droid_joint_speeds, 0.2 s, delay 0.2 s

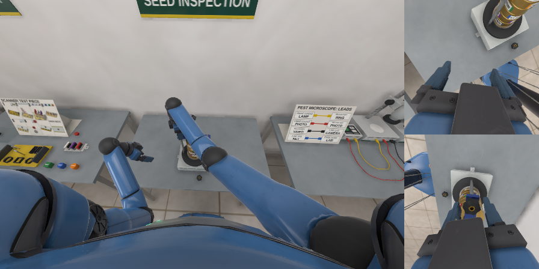R joints -38 50 51 0 -102 -70, 570 167 1067, -1 0 -100, 95 31 0, 54. L joints 33 2 119 25 -111 -60, 440 347 1035, 33 -26 -91, -61 -79 1, 94. Torso joints 803. Base. Camera 103 5 1719, 58 4 -81, 6 -100 0

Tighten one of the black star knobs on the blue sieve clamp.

[0.00, 0.02, -0.04, 0.01, 0.00, -1.98, 0.43, 0.00, 0.00, 0.00, 0.00, 0.00, 0.00, 0.00, 0.000, 0.000, 0.000, 0.00]
